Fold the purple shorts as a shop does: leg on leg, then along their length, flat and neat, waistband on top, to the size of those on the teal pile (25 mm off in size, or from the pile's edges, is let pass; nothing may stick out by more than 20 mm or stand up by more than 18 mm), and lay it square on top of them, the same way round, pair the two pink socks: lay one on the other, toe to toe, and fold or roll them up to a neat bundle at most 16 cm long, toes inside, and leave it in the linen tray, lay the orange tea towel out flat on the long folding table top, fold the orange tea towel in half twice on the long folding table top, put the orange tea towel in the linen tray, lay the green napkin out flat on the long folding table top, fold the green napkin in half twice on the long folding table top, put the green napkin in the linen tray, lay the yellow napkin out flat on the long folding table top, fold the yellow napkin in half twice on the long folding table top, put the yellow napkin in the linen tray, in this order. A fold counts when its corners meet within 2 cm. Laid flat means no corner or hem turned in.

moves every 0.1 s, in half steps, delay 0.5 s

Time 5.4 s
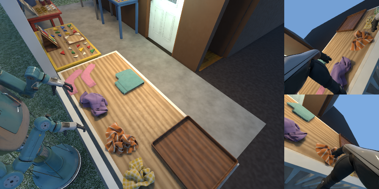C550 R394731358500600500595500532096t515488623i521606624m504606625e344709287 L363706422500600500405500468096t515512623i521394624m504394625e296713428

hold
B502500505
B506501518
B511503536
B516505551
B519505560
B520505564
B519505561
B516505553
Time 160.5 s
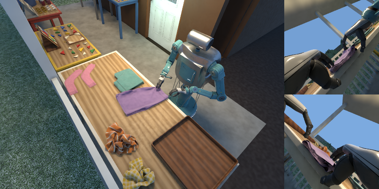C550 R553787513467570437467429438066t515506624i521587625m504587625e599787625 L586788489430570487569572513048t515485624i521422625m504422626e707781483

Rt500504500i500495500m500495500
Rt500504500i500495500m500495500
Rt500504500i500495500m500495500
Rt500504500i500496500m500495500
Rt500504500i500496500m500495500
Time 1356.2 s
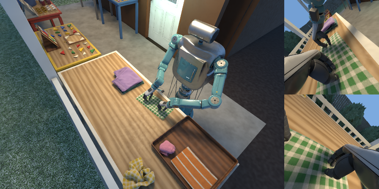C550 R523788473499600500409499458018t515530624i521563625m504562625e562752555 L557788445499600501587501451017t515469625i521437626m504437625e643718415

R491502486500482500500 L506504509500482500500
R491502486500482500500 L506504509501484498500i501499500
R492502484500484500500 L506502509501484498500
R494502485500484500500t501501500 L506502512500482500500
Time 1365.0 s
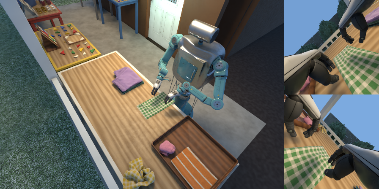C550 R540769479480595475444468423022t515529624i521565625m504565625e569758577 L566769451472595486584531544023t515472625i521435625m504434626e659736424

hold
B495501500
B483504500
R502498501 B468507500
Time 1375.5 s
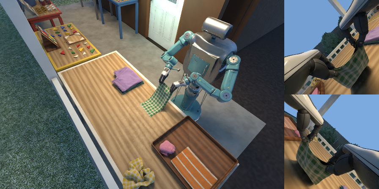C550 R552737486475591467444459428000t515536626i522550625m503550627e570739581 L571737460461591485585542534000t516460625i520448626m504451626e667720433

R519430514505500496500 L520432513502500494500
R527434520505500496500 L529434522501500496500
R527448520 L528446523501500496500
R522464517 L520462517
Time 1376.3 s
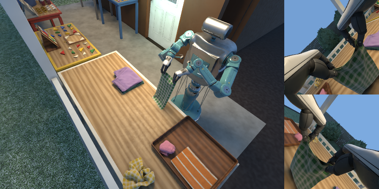C550 R554707487483596477442471424000t515536626i522550625m503549627e562721563 L573708461472596489589530535000t516460625i520447626m504451626e656702431

hold
hold
hold
hold
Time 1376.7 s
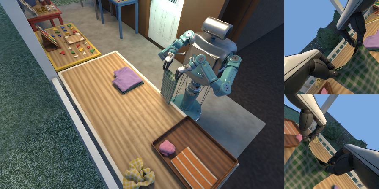C550 R557704489484596478441472424000t515536626i522550625m503549627e561720562 L576704463474596490589528535000t516460625i520447626m504451626e655701431

hold
hold
hold
hold
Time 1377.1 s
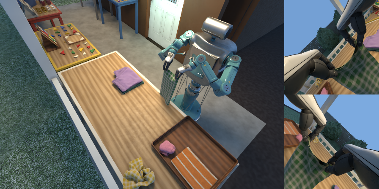C550 R557704489484596478441472424000t515536626i522550625m503549627e561720562 L575704463474596489589528535000t516460625i520447626m504451626e655701431

L500498500
hold
hold
hold
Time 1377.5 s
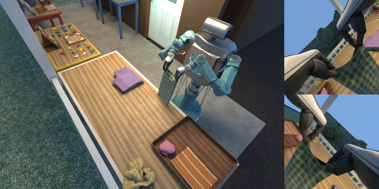C550 R556704489484596478441472424000t515536626i522550625m503549627e561720562 L575704463474596489589528535000t516460625i520447626m504451626e655701431

hold
hold
hold
hold
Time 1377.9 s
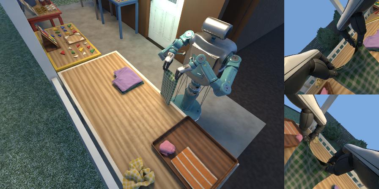C550 R556704489484596478441472424000t515536626i522550625m503549627e561720562 L575704463474596489589528535000t516460625i520447626m504451626e655701431

hold
hold
hold
hold
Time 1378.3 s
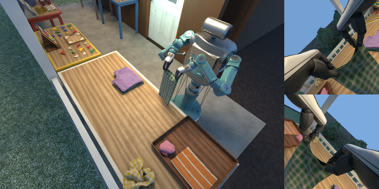C550 R556704489484596478441472424000t515536626i522550625m503549627e561720562 L575704463474596489589528535000t516460625i520447626m504451626e655701431

hold
hold
hold
hold
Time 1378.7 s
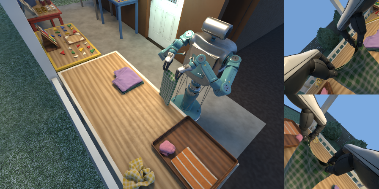C550 R556704489484596478441472424000t515536626i522550625m503549627e561720562 L575704463474596489589528535000t516460625i520447626m504451626e655701431

hold
hold
hold
R505488504e494486498 L504488505501500498500
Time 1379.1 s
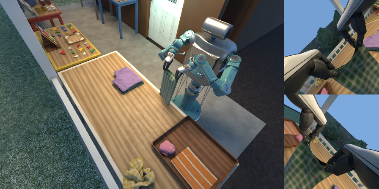C550 R556704489484596478441472424000t515536626i522550625m503549627e561720562 L575704463474596489589528535000t516460625i520447626m504451626e655701431

R511478506502500501500e486470499 L510478510
R520478513503500500500e482464504 L518478519502500497500
R527486520e480468510 L526486522
R535494527503500500500e482476514 L535494527501500496500e500488497
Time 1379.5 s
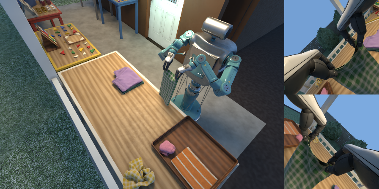C550 R556704489484596478441472424000t515536626i522550625m503549627e561720562 L575704463474596489589528535000t516460625i520447626m504451626e655701431

R537502531e485480516 L541500529e506482492
R542506531502500497500e487482518 L543504530e511474488
R540512530e487482518 L540510530502500497500e511474488
R538520526502500497500e488488519 L537520531e510476490
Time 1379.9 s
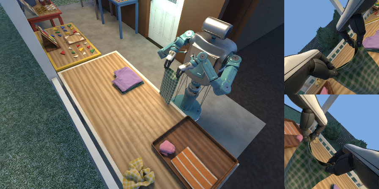C550 R560700492484596479441473424000t515536626i522550625m503549627e558714563 L579700466475596491590526536000t516460625i520447626m504451626e654698432

R532532524e492496521 L532530527e512484491
R519540514e491500528 L521538516e514492491
R508544506e490502533 L509540504501500498500
R500538500e493500530 L503536500
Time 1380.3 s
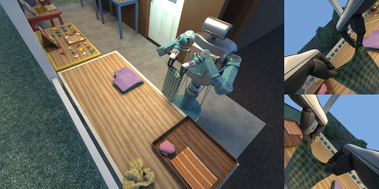C550 R569701498484597480441475423000t515536626i522550625m503549627e555710567 L588701473477597491590525536000t516460625i520447626m504451626e655694430

R500528500 L500530500
R500516500 L500518500
hold
hold
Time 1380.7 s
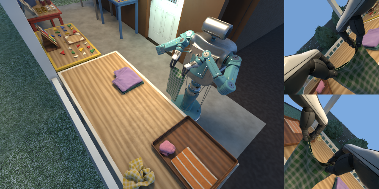C550 R573709501485597481441476423000t515536626i522550625m503549627e553710573 L592708476477597492590524536000t516460625i520447626m504451626e658693428

hold
hold
hold
R492500491e495484504 L490500493
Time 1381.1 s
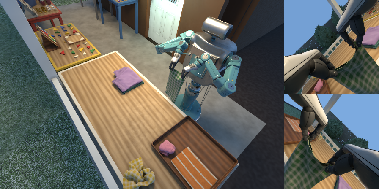C550 R573713501485597481441476423000t515536626i522550625m503549627e553711575 L593713476478597492590524536000t516460625i520447626m504451626e659695428

R482500484 L478502483498502499500
R472500474e491476508 L465502473
R464502468501500498500 L460504467
R458502466 L457504465
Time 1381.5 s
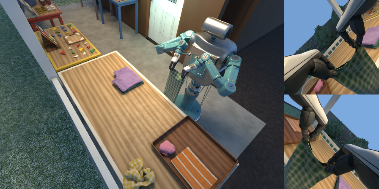C550 R573713501485597481441476423000t515536626i522550625m503549627e553711575 L593713476478597492590524536000t516460625i520447626m504451626e659695428

R457504465 L455508466
R455504466499500502500 L454508468
R456506469 L454510468499500502500e499500502
R457510470 L457510467
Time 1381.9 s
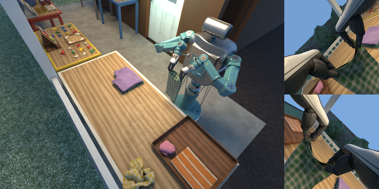C550 R568713496485597482440477423000t515536626i522550625m503549627e551707576 L586713471479597491591523535000t516460625i520447626m504451626e660695428

R458514469 L458510469
R460516467498500503500 L460516470500500503500
R460518467496500502500 L461518468499500504500
R460522470 L461520468
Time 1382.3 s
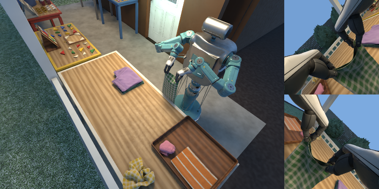C550 R558714489485597482440477423000t515536626i522550625m503549627e551706576 L577715464479597491591523535000t516460625i520447626m504451626e659696428

R460526470496500502500 L460524470498500503500
R462530471 L462530471
R463532472498500503500 L463532472499500504500
R464532475498500503500 L465534473499500504500
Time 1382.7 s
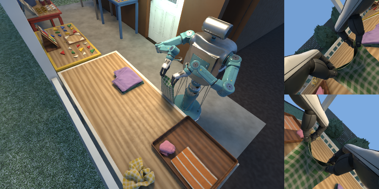C550 R550718483485597481441476423000t515536626i522550625m503549627e552707575 L568718458477597491590524535000t516460625i520447626m504451626e658698429

R465536476496498502500 L466536475499500504500
R465538476496500502500 L467536478499500504500e492512507
R465538476496500502500 L468538476499500504500
R465536476496500502500 L469538474499500504500
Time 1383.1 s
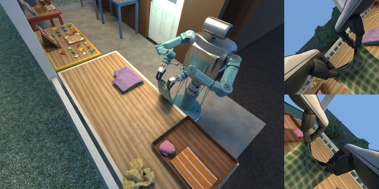C550 R541723477483596479441474424000t515536626i522550625m503549627e553710573 L560724452476597490590526535000t516460625i520447626m504451626e657700431

R467536478498500503500 L469540474498500503500
R467536478498500503500 L468538476496500505500
R466538475496500502500 L468538476
R466536475495500504500 L468536476498500506500
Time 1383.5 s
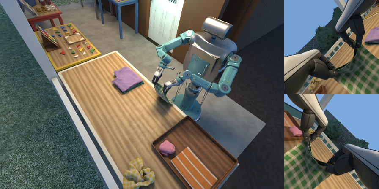C550 R534731471482596477442471424000t515536626i522550625m503549627e555713571 L552731446473596490589529534000t516460625i520447626m504451626e655703433

R468532479495500504500 L469532474498500506500
R476526482495500504500 L474526481
R482520487 L482518487499500504500
L489508494
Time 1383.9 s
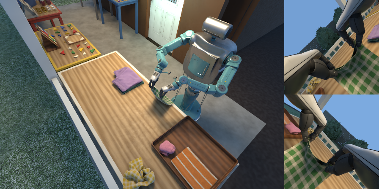C550 R527739466481595476442469424000t515536626i522550625m503549627e556715568 L546739441471595488589531534000t516460625i520447626m504451626e652707436

R500502497499500502500
R500500500
hold
hold
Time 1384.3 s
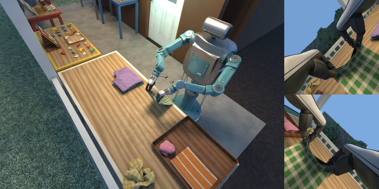C550 R521745462479594473443466425000t515536626i522550625m503549627e558717565 L540745437468594488588534534000t516460625i520447626m504451626e649709439

hold
hold
hold
hold
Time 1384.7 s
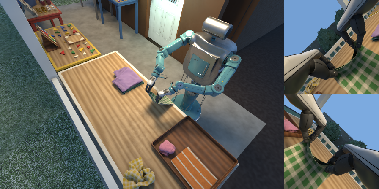C550 R521745462478594472443465426000t515536626i522550625m503549627e559717565 L540745437467594488587535534000t516460625i520447626m504451626e649710439

R494500495 L495502494
R487502490499500502500 L490504490499500502500
R485502486 L487502488
R484502488497500500500 L487502488499500502500
R484502488497500500500 L485500486499498504500
R484502488 L487502488
hold
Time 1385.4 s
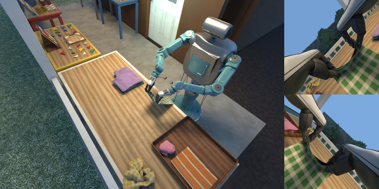C550 R520745461478594472443465426000t515536626i522550625m503549627e559716564 L539746436467594487587535534000t516460625i520447626m504451626e648710439

R497500498 L497500498
hold
hold
hold
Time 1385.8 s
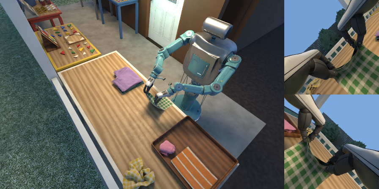C550 R516746458478593471443464426000t515536626i522550625m503549627e560715561 L536746433465593487586537534000t516460625i520447626m504451626e646709441

hold
hold
hold
R500512500499500502500 L500514500499500502500
R502526501496500502500 L503526500
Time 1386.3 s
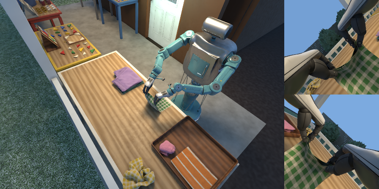C550 R516746458478593471443463426000t515536626i522550625m503549627e560715560 L535746433465593486586537534000t516460625i520447626m504451626e646709441

R506536505495500504500 L508538503498500503500e511520498
R511540508494502505500 L514540505498502506500
R519538514492502507500 L522536514497502508500
R529530522492500507500 L529528522496500509500
R535524527494500505500e506534542 L534524528496500509500
R538520529494500505500 L538522529498500509500
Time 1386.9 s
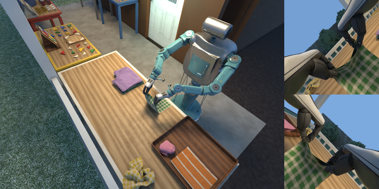C550 R516750459476592469444461427000t515536626i522550625m503549627e561718562 L536750433464592486586539534000t516460625i520447626m504451626e647712442

R540518530494500505500 L540520530498500506500
R540518530494500505500 L540518530498500506500
R538518529495500504500 L539516532497500508500
R537520528495500504500 L538518529497500508500e537526501
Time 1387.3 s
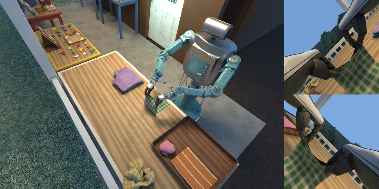C550 R522757462472589464445455430000t515536626i522550625m503549627e563727568 L541757437458589483583545532000t516460625i520448626m504451626e654720440

R538520526495500504500 L537520528498500506500
R535522527495500504500 L536522525498500506500
R534524525495500504500 L534526525498500506500
R532526524495500504500 L530526523498500506500
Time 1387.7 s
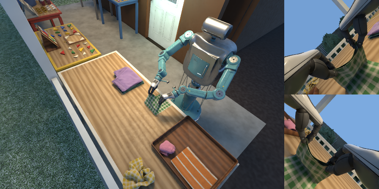C550 R530760469469586461447450432000t515536626i522550625m503549627e566734577 L550761443454587482581550531000t516460625i520448626m504451626e662727440

R530528523496500505500 L529530522
R530532523498500503500 L530534520498500503500
R530536523496500502500e525522526 L532536521496500505500
R529538522495500504500 L532538521498500506500
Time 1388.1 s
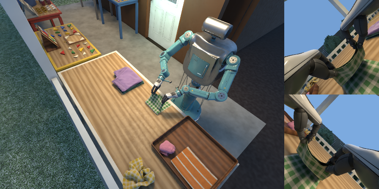C550 R537764474467584457448446434000t515536626i522550625m503549627e571740584 L557765448450584480578554530000t516460625i520448626m504451626e670733441

R527538520495500504500 L528538519498500506500e528522516
R526538519495500504500 L525538516498500506500
R521532516496500505500 L519530514498500506500
R514524511498500503500 L513522512
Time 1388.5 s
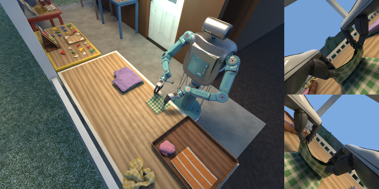C550 R544771479465582455450443435000t515536626i522550625m503549627e576746589 L563771453447582479577557529000t516460625i520448626m504451626e676739444

L507510508
hold
R501500498
hold
